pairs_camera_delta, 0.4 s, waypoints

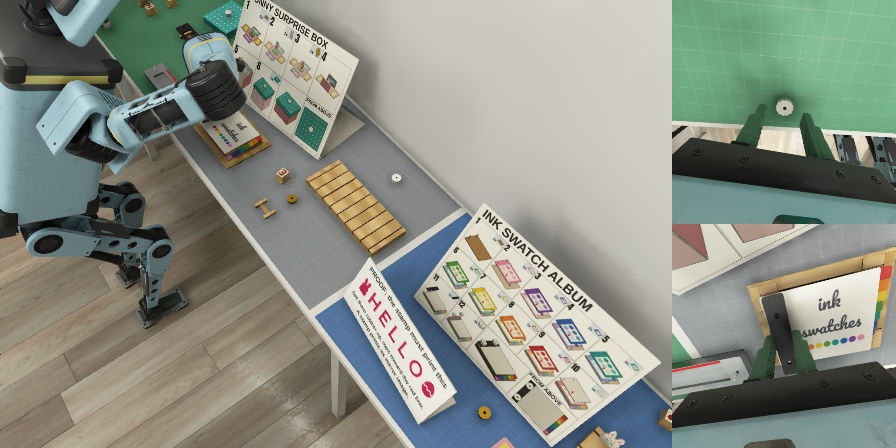R -333 -323 1516, 0 53 85, 60 68 -43, 23. L -768 -690 1759, -1 54 84, 46 75 -47, 46. Base. Camera 1168, 0 -54 -84

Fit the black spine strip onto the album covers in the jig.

R: position x=-5 y=-2 z=+6 rotation rx=+0.1 ry=-0.3 rz=-0.3 grip=-6 | L: position x=+0 y=+0 z=+0
